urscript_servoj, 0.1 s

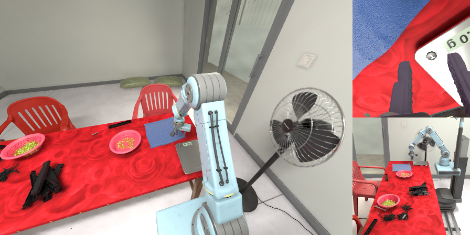R joints 1 32 1 110 -7 43 12, 542 6 94, 3 5 -100, -45 -89 -6, 37. Torso joints 441. Base. Camera 22 162 678, 74 -21 -63, -27 -96 0
servoj([0.0181, 0.5525, 0.0136, 1.9191, -0.1199, 0.7492, 0.2073])
rq_move(122)
set_torso([0.441])
set_base([0.000, 0.000, 0.0000])

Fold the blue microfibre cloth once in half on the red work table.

servoj([0.0690, 0.6353, -0.0069, 1.8438, -0.0701, 0.7337, 0.2379])
rq_move(139)
set_base([0.000, 0.000, -0.0001])
